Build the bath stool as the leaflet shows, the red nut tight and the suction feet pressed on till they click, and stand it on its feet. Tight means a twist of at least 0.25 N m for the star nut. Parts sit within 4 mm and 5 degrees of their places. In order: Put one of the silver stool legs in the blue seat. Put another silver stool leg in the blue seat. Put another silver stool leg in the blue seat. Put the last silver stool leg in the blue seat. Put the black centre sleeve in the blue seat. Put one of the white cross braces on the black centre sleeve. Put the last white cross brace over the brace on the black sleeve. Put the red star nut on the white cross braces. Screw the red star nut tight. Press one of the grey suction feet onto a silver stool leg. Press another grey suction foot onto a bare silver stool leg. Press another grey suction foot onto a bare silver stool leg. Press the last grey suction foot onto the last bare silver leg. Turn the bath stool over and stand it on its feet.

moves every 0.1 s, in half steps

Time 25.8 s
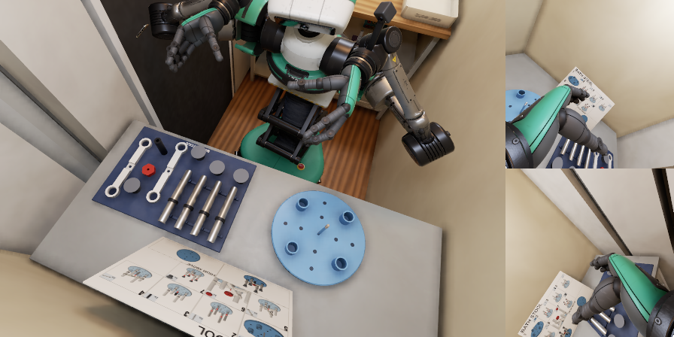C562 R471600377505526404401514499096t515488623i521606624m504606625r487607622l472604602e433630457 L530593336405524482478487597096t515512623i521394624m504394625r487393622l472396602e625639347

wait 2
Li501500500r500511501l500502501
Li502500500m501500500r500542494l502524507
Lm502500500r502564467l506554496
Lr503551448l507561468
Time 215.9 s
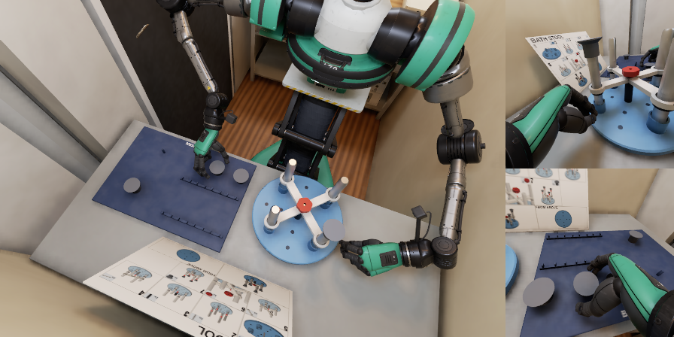C562 R477690352532587462423500436069t515505624i524590625m507589625r490541566l479540559e447608454 L573676287456582536587529541000t516455623i523449625m506452624r490457556l478458551e655648350

R501506498
hold
hold
Rt500506500i500495500m500494500
Rt500512500i500489500m500489500
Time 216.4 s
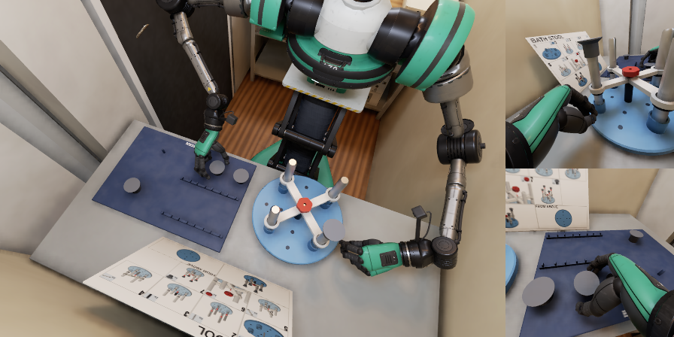C562 R477690352532587461423500436064t515507624i523587625m507586625r490541566l479540559e447609454 L573676287456582536587529541000t516455623i523449625m506452624r490457556l478458551e655648350

Rt500512500i500488500m500488500
Rt500511500i500488500m500488500
Rt500510500i500488500m500488500
Rt500509500i500488500m500488500
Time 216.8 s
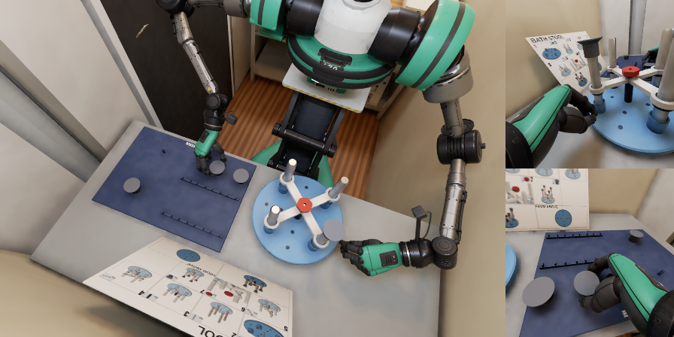C562 R477690352532587461423500436034t515521624i524571626m507570625r490541566l479540559e447609454 L573676287456582536587529541000t516455623i523449625m506452624r490457556l478458551e655648350

Rt500509500i500495500m500495500
Rt500499500i500499500m499500500
Rt501512497i499494498m499496498r500500498l500500499
Rt502524492i498487496m499489495r500500497l500500497
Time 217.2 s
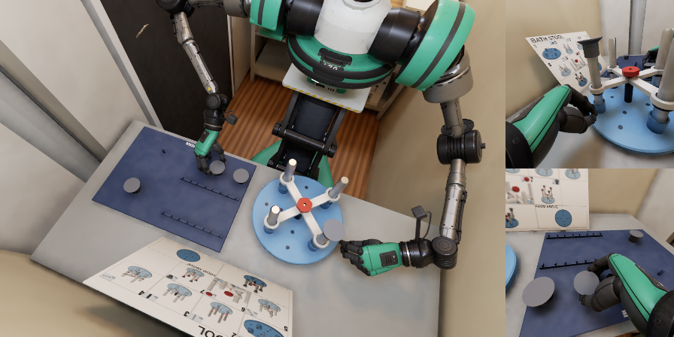C562 R477690352532587461423500436029t515524624i524568625m506567625r490541565l478540559e447609454 L573676287456582536587529541000t516455623i523449625m506452624r490457556l478458551e655648350

Rt503532488i498483494m499485493l501500497
Ri498484495r500500497
R500488500t504531488i498483495m500484494r500500497l501501498
R500468500t504531489m500485495l500500498
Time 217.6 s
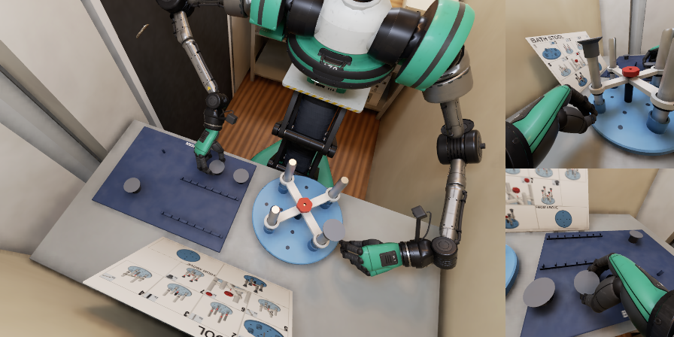C562 R477689352532587462423500436026t515525623i523567625m506566624r490540561l479540555e447609454 L573676287456582536587529541000t516455623i523449625m506452624r490457556l478458551e655648350

R500450500r500500497l500500498
R500442500l500500498
R507436495501490498500
R516428484504476493500r500501497l500501498
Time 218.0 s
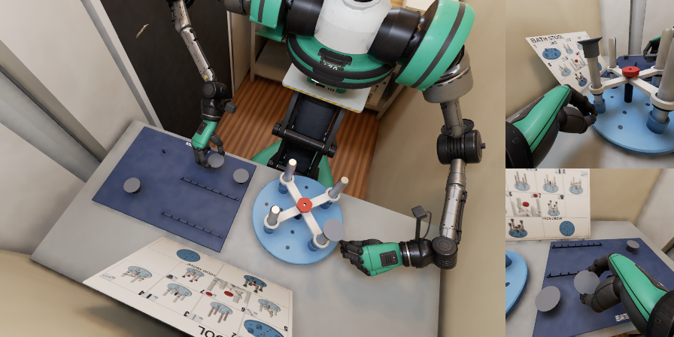C562 R478676352534587464426501433026t515525624i523567625m505565625r490540559l479540553e448604458 L573676287456582536587529541000t516455623i523449625m506452624r490457556l478458551e655648350

R529422472505466491500
R546420461502464491500
R560424454501466493500
R568430453502468494500t503531489r499501499l500501499e487508442
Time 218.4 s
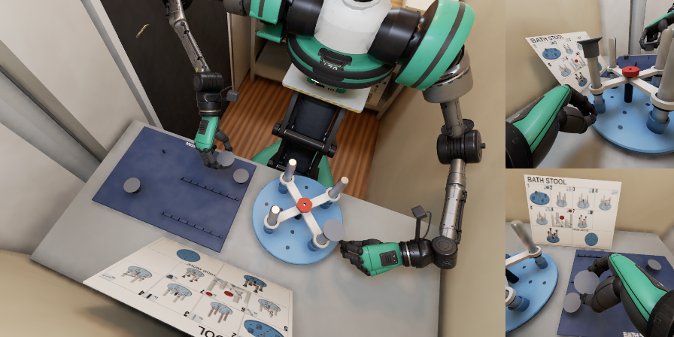C562 R488660343547585476445507416026t515525624i523567625m505565625r490541557l478541552e447603455 L573676287456582536587529541000t516455623i523449625m506452624r490457556l478458551e655648350

R574434453502470494500
R578436454500474494500
R583442457498476496500
R586444460500476497500
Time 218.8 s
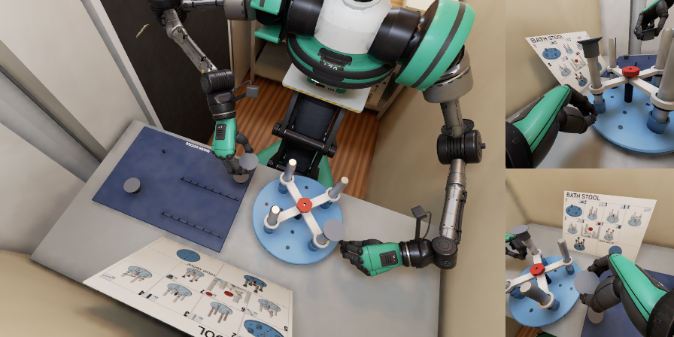C562 R506647334553583486463508407026t515525624i523567625m505565625r490542556l478542551e444605439 L573676287456582536587529541000t516455623i523449625m506452624r490457556l478458551e655647350

R589446463500478497500
R591446464497480497500
R595450468497480497500e515496408
R597452472497480497500e523490407
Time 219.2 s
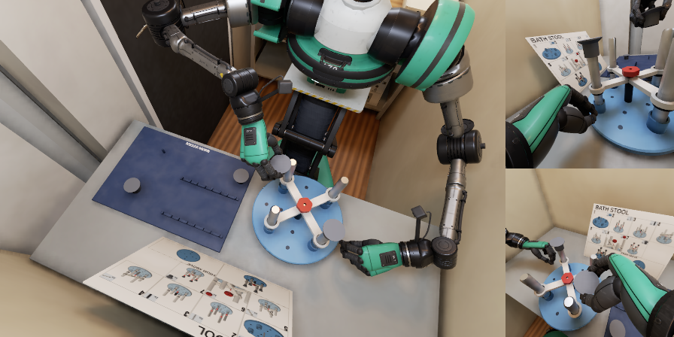C562 R526636326556582494478508403026t515525624i523567625m505565625r490542556l478542551e446605419 L573676287456582536587529541000t516455623i523449625m506452624r490457556l478458551e655648350

R599456476497482500500
R599458479496484502500
R602464484496484502500
R607470488496486502500e549484413
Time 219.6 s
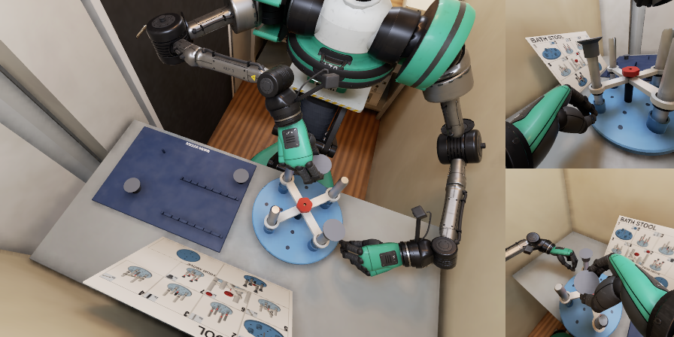C562 R547627322556583499491506401026t515525624i523567625m505565625r490542556l478542551e453603400 L573676287456582536587529541000t516455623i523449625m506452624r490457556l478458551e655647350

R605488494493488505500e550484422
R598510502492492509500
R573528507492498509500
R537536505495502506500
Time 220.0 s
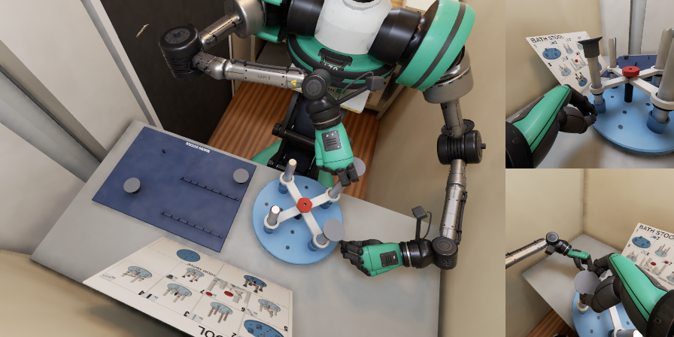C562 R565631322551586498495501400026t515525624i523567625m505565625r490542556l478542551e464602384 L573676287456582536587529541000t516455623i523449625m506452624r490457556l478458551e655648350

R510532503497502503500
R499516502
hold
hold
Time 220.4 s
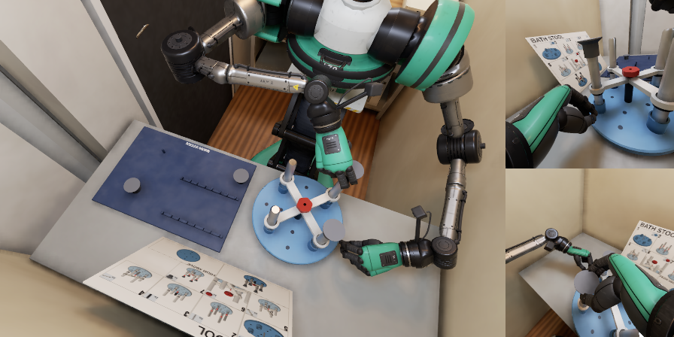C562 R565634322550587497494500400026t515525624i523567625m505565625r490542556l478542551e465604384 L573676287456582536587529541000t516455623i523449625m506452624r490457556l478458551e655648350

hold
hold
hold
hold
R500514497
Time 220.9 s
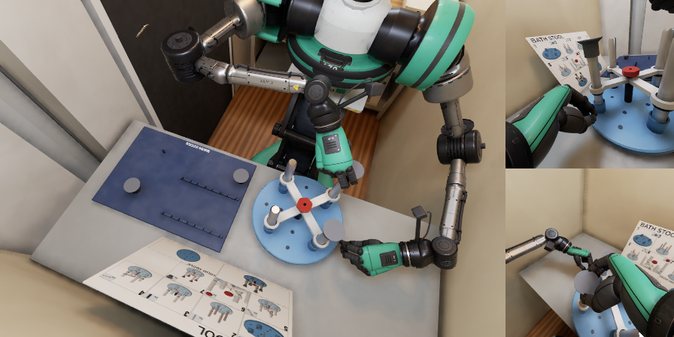C562 R565634322550587497494500400026t515525624i523567625m505565625r490542556l478542551e465604384 L573676287456582536587529541000t516455623i523449625m506452624r490457556l478458551e655648350

R500528497501500498500
R500532497
R498528499
R500526500
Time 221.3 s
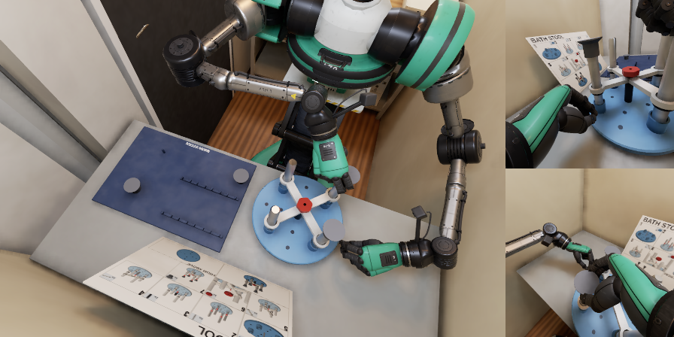C562 R565641321550586498494500400026t515525624i523567625m505565625r490542556l478542551e465607384 L573676287456582536587529541000t516455623i523449625m506452624r490457556l478458551e655648350

R500524500t502531489r500501499
R500522500
R500520500
R502516501e499502502
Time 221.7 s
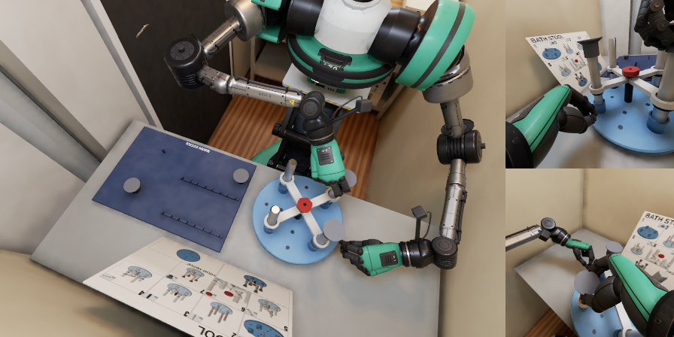C562 R565645321551586497494500400026t514525624i523567625m505565625r490543556l478542551e465610385 L573676287456582536587529541000t516455623i523449625m506452624r490457556l478458551e655648350

R502512501
R500512500
R500510500
R500504500
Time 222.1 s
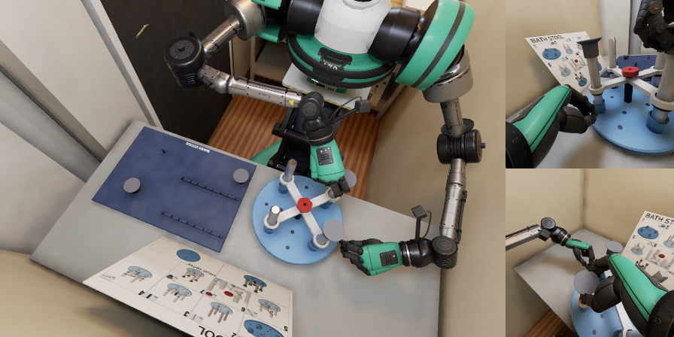C562 R565645321551586497494500400026t515525624i523567625m505565624r490543556l478542551e465610385 L573676287456582536587529541000t516455623i523449625m506452624r490457556l478458551e655648350

R500498500
R502494501
R502490501
R500490500
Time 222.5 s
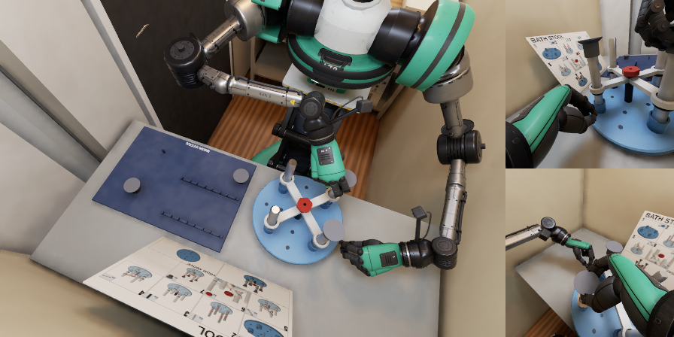C562 R565645321550587498494501400026t514525624i523567625m505565625r490543556l478542551e465609385 L573676287456582536587529541000t516455623i523449625m506452624r490457556l478458551e655648350

hold
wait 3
Rt502516496i499492498m501493497
R500496503t499500500i500499500m500499500
Rt500499500i500501500m500501500
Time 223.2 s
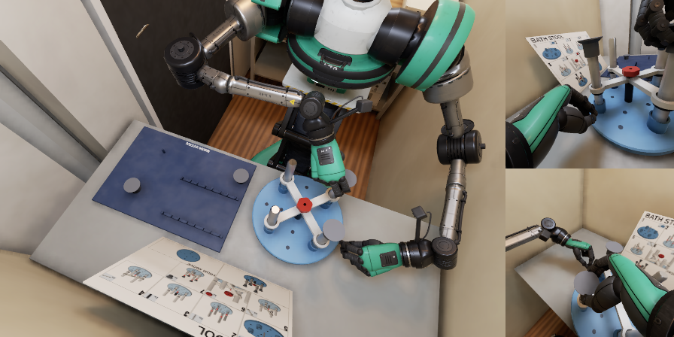C562 R565645321550586498494501400029t513523624i523568625m505566625r490543556l478542551e465609385 L573676287456582536587529541000t516455623i523449625m506452624r490457556l478458551e655648350

R499496502t500499500i500501500m499502500
R497494500t501499500i500502500m500502500
R494492500t501499500i500502500m500503500
R486478501t502493500i500509500m500510500r500499504l500499503
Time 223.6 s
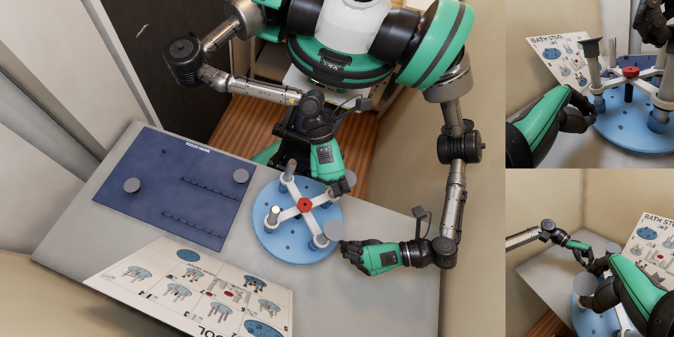C562 R565643321551586497494500400035t513520624i523572625m505569625r490543556l478542551e465609385 L573676287456582536587529541000t516455623i523449625m506452624r490457556l478458551e655648350

R475458502t502487500i501516500m501515500
R459436505504500498500t503480499i501522498m501518500r500498507l501498506
R443428509510502498500t502485499i501514499m501513500r500499504l500499503e466458534
R423446516513506498500t500494500i500503500r500500502l500500503e457466550
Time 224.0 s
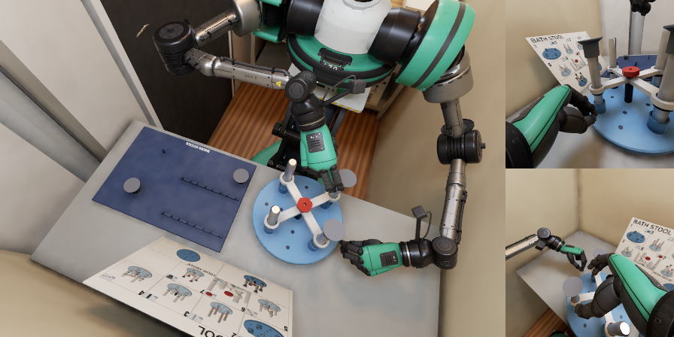C562 R555630323552586500493504400075t516501623i524593624m506588625r490541562l478540556e460603390 L573676287456582536587529541000t516455623i523449625m506452624r490457556l478458551e655647350

R408472525513510498500t499502501r500500502l500500502e452482569
R403508531511512499500e453500581
R404532534510514501500r500500502e454510589
R409554536507516501500r500500502l501500501e464518590
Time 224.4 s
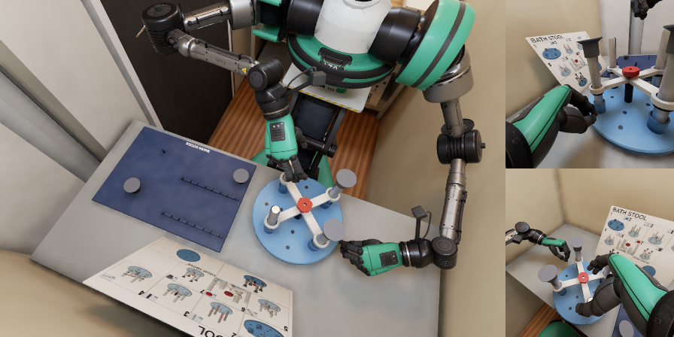C562 R534633330553585501483512402070t514504625i524590625m506589625r490541564l478540558e450601407 L573676287456582536587529541000t516455623i523449625m506452624r490457556l478458551e655647350

R418564535504518501500e471518590
R422568534503518503500
R425572533502518504500l500499501
R428576533500520503500
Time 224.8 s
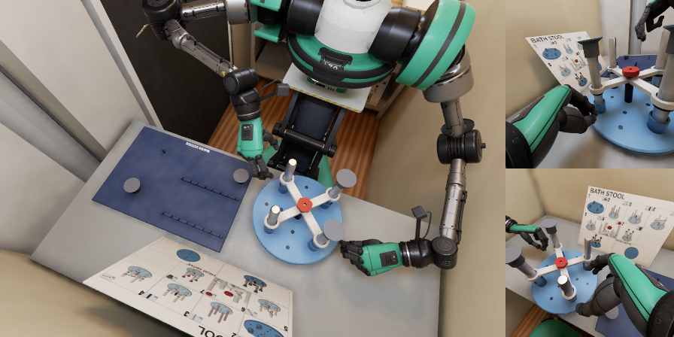C562 R518648337551586495470513406070t514504625i524590625m506589625r490541566l479539559e445605426 L573676287456582536587529541000t516455623i523449625m506452624r490457556l478458551e655647350

R430578533499520504500
R432580531496522505500
R433578530493522505500
R433576530493524505500
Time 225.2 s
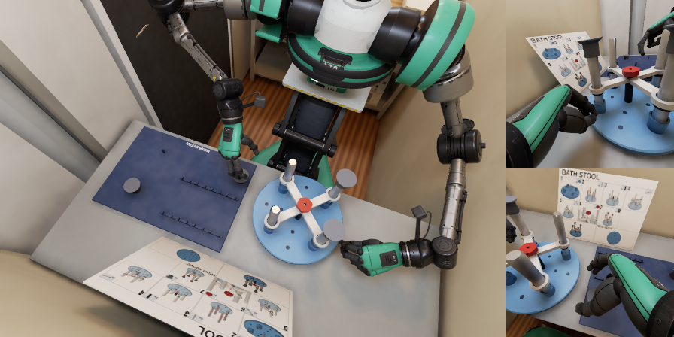C562 R503665343547587484455508411070t514504625i524590625m506589625r490541566l478539560e445607442 L573676287456582536587529541000t516455623i523449625m506452624r490457556l478458551e655647350

R436572530490526505500
R447558526489526507500
R460540519490522505500
R478520510493512502500
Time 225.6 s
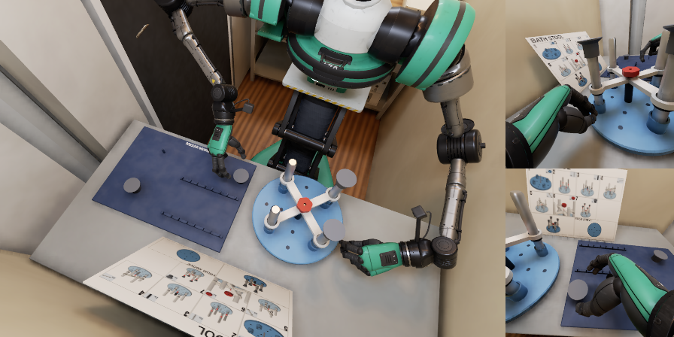C562 R492676348540587471440501420070t514504625i524590625m506589625r490541566l478539560e446607451 L573676287456582536587529541000t516455623i523449625m506452624r490457556l478458551e655647350

R493506502
hold
hold
hold
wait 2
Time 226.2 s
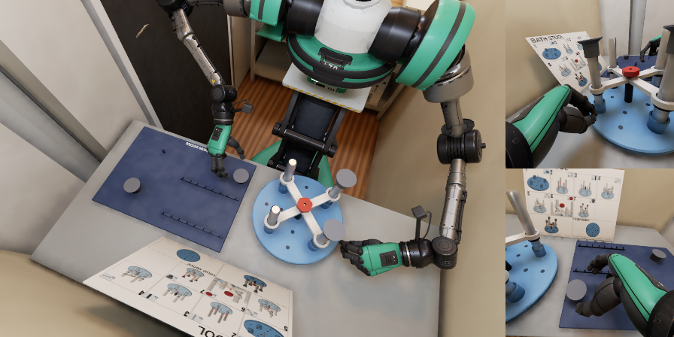C562 R492676348540587470440500420070t514504625i524590625m506589625r490541566l478539560e447607452 L573676287456582536587529541000t516455623i523449625m506452624r490457556l478458551e655647350

R507520495
R513540490
R517548489
R516546487e500528466
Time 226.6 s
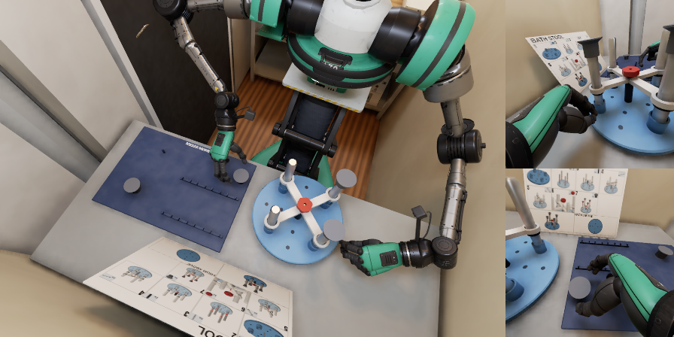C562 R494683346540587470440500420070t514504625i524590625m506589625r490541566l478539560e447612448 L573676287456582536587529541000t516455623i523449625m506452624r490457556l478458551e655647350

R515542489e500524469
R513536490
R508522496
hold
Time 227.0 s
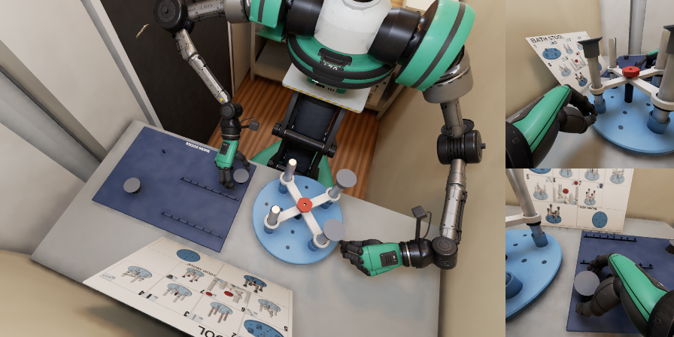C562 R497691344540587470440500420070t514504625i524590625m506589625r490541566l478539560e447616442 L573676287456582536587529541000t516455623i523449625m506452624r490457556l478458551e655648350

hold
Rt501501499i500496500m500497500
Rt501507499i500490500m500491500
Rt500511500i500487500m500488500
Rt500513500i500487500m500488500
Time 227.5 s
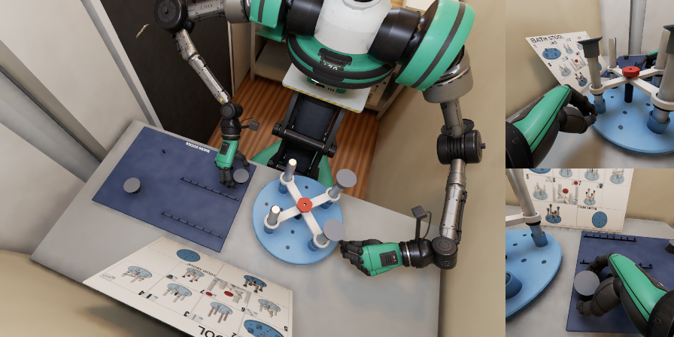C562 R497691344540587470440500420056t515510624i524581625m506581625r490541566l478539560e447616442 L573676287456582536587529541000t516455623i523449625m506452624r490457556l478458551e655648350

Rt500512500i500488500m500488500
Rt500510500i500488500m500488500
Rt500509500i500496500m500490500
Rt500509500i500495500m500495500
